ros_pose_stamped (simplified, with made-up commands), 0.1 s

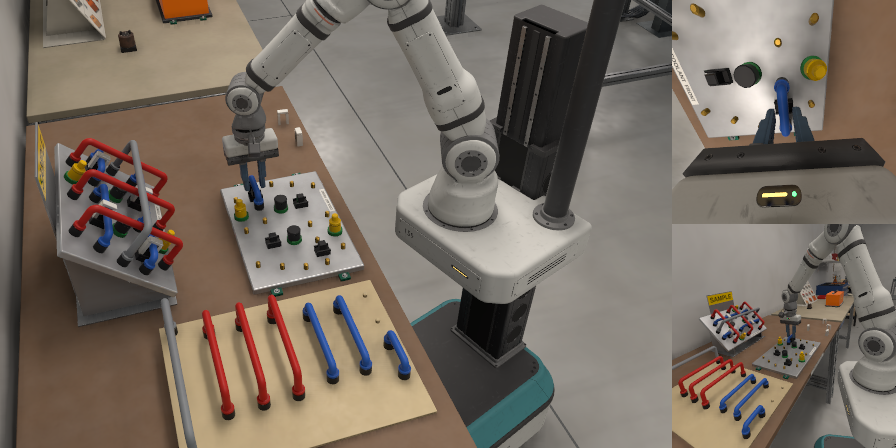R 402 -307 53, 0 0 -100, 94 -34 0, 24. Base. Camera 1025 783 978, -47 -60 -64, -79 62 0
pose: {position: {x: 0.4019, y: -0.3074, z: 0.0534}, orientation: {x: -0.820, y: -0.573, z: 0.001, w: 0.002}}
gripper: {position: 0.0244}
base: {forward: 0.0000, left: 0.0000, turn_left: 0.000}

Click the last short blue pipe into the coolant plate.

pose: {position: {x: 0.4022, y: -0.3019, z: 0.0735}, orientation: {x: -0.820, y: -0.573, z: 0.001, w: 0.002}}
base: {forward: -0.0001, left: 0.0000, turn_left: 0.000}
